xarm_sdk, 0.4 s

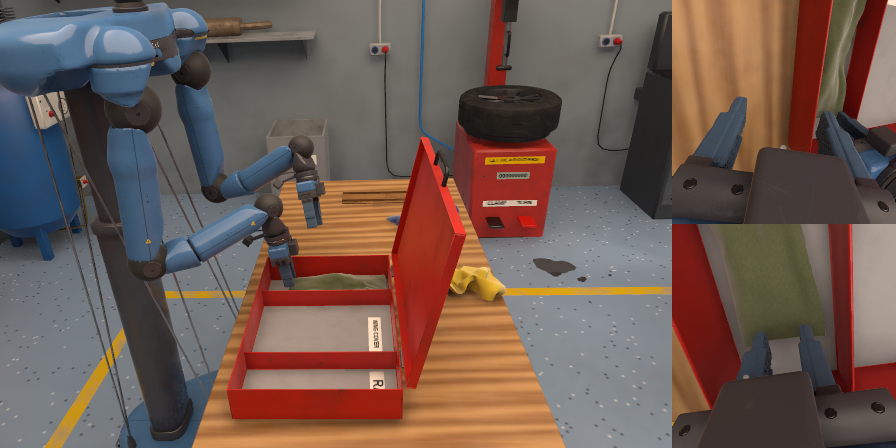R 353 -80 54, 16 0 -99, 0 -100 0, 30. L 420 70 150, 15 -40 -91, -13 -92 38, 70. Base. Camera 547 -1281 834, -4 89 -45, 100 3 -4
right.set_servo_cartesian([353.4, -79.9, 54.0, -179.8, -9.4, -0.1])
right.set_gripper_position(270)
left.set_servo_cartesian([419.8, 70.4, 150.2, 157.4, -11.0, -3.7])
left.set_gripper_position(635)
base.move(0.0, 0.0, 0.0)

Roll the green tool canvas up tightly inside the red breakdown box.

right.set_servo_cartesian([353.0, -79.6, 36.1, -179.5, -1.8, -0.1])
left.set_servo_cartesian([419.7, 70.3, 150.3, 157.4, -11.0, -3.7])
